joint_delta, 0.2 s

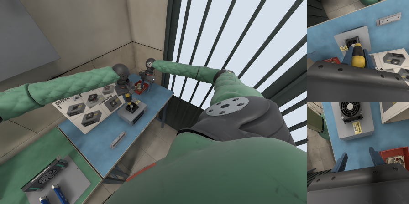R joints 38 64 -46 104 93 -82 -76, 680 -401 164, -11 41 -91, 96 28 1, 66. L joints 82 10 -93 108 80 -88 -95, 583 -202 255, 0 -1 -100, 22 98 -1, 29. Torso joints 877. Base. Head -38 50. Camera 125 -54 771, 50 -39 -77, -62 -79 0

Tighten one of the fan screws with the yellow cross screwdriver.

L507499491497508506309471 B500500500
